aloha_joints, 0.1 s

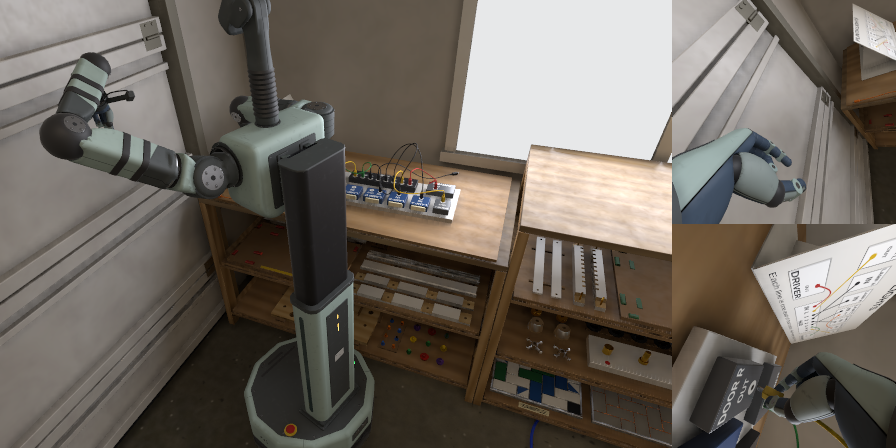R joints 93 -11 -15 114 47 20 41, 338 -454 95, -37 -65 -66, 86 -51 2, 0, tips 15 31 105, 13 48 105, 6 38 52, -8 37 47. L joints 164 56 56 114 69 -25 -49, 435 246 501, 0 0 -100, -93 36 0, 11, tips 13 -23 105, 13 -56 105, 5 -36 62, -8 -34 55. Torso joints 839. Base. Camera -792 718 996, 53 -61 -58, -77 -64 -3
[2.855, 0.973, 0.978, 1.988, 1.210, -0.443, -0.863, 0.13, 0.013, -0.023, 0.105, 0.013, -0.056, 0.105, 0.005, -0.036, 0.062, -0.008, -0.034, 0.055, 1.622, -0.184, -0.262, 1.994, 0.814, 0.342, 0.723, 0.00, 0.015, 0.031, 0.105, 0.013, 0.048, 0.105, 0.006, 0.038, 0.052, -0.008, 0.037, 0.047, 0.839, 0.000, 0.000, 0.000]

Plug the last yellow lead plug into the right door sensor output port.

[2.854, 0.972, 0.978, 1.988, 1.210, -0.443, -0.863, 0.13, 0.014, -0.022, 0.104, 0.013, -0.056, 0.105, 0.005, -0.036, 0.062, -0.008, -0.034, 0.055, 1.617, -0.180, -0.265, 1.989, 0.813, 0.345, 0.722, 0.00, 0.015, 0.040, 0.102, 0.015, 0.039, 0.103, 0.006, 0.038, 0.052, -0.009, 0.036, 0.046, 0.839, 0.000, 0.000, 0.000]
